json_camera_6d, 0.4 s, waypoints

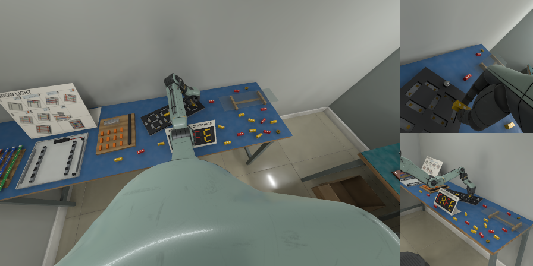R -53 -222 959, 0 53 85, 87 -42 27, 1, tips 20 41 149, 22 70 150, 8 53 80, -13 50 71. Base. Camera 799, 0 -51 -86
{"arm": {"position": [-0.053, -0.222, 0.959], "rotation": [-0.501, -0.734, 0.458, 0.865, -0.424, 0.268], "gripper": 0.001, "thumb": [0.020, 0.041, 0.149], "index": [0.022, 0.070, 0.150], "middle": [0.008, 0.053, 0.080], "ring": [-0.013, 0.050, 0.071]}, "base": [0.000, 0.000, 0.000]}

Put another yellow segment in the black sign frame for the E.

{"arm": {"position": [-0.083, -0.209, 0.994], "rotation": [-0.500, -0.737, 0.455, 0.866, -0.423, 0.268], "gripper": 0.000, "thumb": [0.021, 0.047, 0.147], "index": [0.023, 0.063, 0.148], "middle": [0.008, 0.052, 0.081], "ring": [-0.013, 0.049, 0.072]}, "base": [0.000, 0.000, 0.000]}
